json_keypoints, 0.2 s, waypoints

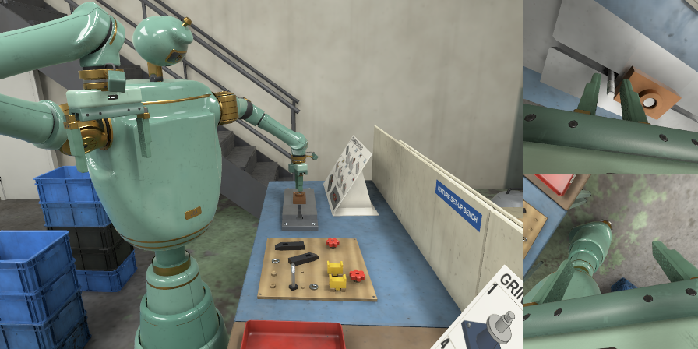R 328 -292 450, 0 0 -100, 0 -100 0, 110. L 62 673 69, 0 0 -100, 78 -62 0, 28. Base. Camera 925 -584 588, -63 73 -28, 76 64 -4
{"right": {"points": [327.8, -291.6, 570.5, 328.2, -226.6, 450.5, 328.1, -356.6, 450.5]}, "left": {"points": [61.8, 672.6, 189.1, 80.7, 657.7, 69.1, 43.2, 687.6, 69.0]}, "base": [0.0, 0.0, 0.000]}

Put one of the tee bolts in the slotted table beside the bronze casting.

{"right": {"points": [328.4, -291.0, 570.3, 328.2, -226.0, 450.3, 328.3, -356.0, 450.3]}, "left": {"points": [61.9, 672.0, 188.9, 83.3, 655.0, 68.8, 39.4, 690.0, 69.1]}, "base": [0.2, 0.0, 0.000]}
